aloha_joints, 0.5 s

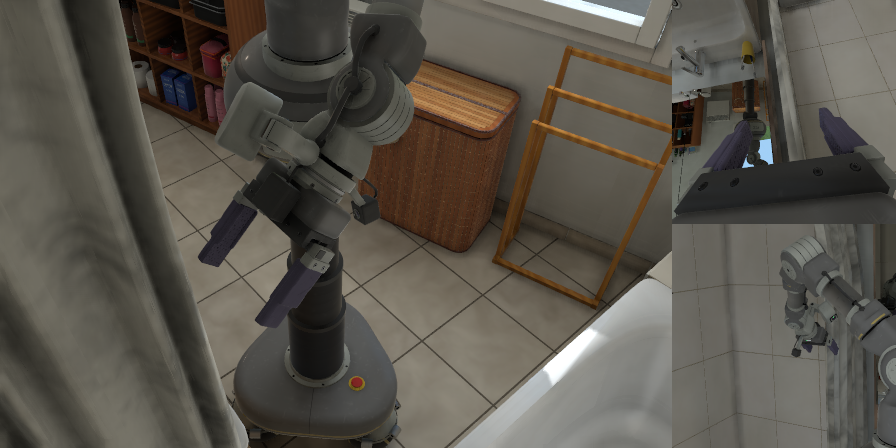R joints -43 46 -41 97 -38 24 94, 650 10 1394, 54 -53 -65, 70 71 0, 94. Torso joints 505. Camera 1055 138 1893, -71 -6 -71, -9 100 1
[-0.750, 0.796, -0.720, 1.698, -0.655, 0.420, 1.648, 1.00, 0.505]

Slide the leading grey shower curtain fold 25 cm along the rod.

[-0.567, 0.857, -0.634, 1.519, -0.613, 0.439, 1.535, 1.00, 0.505]
